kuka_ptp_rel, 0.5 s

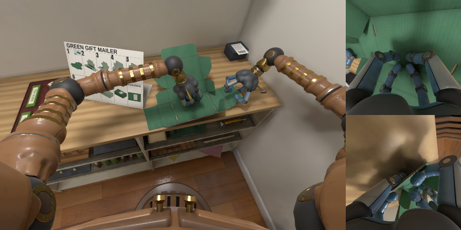R joints 59 71 -93 81 106 -83 -90, 679 -313 18, -18 53 -83, -27 79 56, 17, tips 0 -3 180, 34 0 132, 0 34 132, -34 1 132. L joints 28 67 -92 103 66 -69 47, 652 -101 28, 13 -38 -91, -87 40 -29, 27, tips 0 23 178, 24 0 179, 0 -24 179, -24 0 179. Torso joints 324. Base. Head 1 57. Camera 104 -1 705, 54 1 -84, 2 -100 0

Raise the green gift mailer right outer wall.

R: PTP_REL {A1 -0.36, A2 3.20, A3 -1.80, A4 9.86, A5 -5.48, A6 3.00, A7 10.87}
R: GRIP(2.9)
R: SET_thumb({thumb_x 0.0, thumb_y 2.1, thumb_z -1.1})
L: GRIP(36.3)
L: SET_ring({ring_x 0.0, ring_y -1.0, ring_z -0.1})
